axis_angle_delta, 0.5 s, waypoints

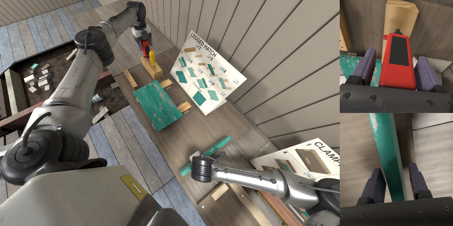R 298 -80 91, 24 -7 -97, -27 -96 0, 42. L 605 599 207, -3 -11 -99, 96 -27 0, 66. Base. Head 41 68. Camera 203 38 712, 28 25 -93, 66 -75 0

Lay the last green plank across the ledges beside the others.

right position: 0.0 0.1 0.0; rotation: 0.61 -0.75 0.26 0.1; gripper: 1.1
left position: 0.0 0.0 0.0
base: 0.0 0.0 0.0
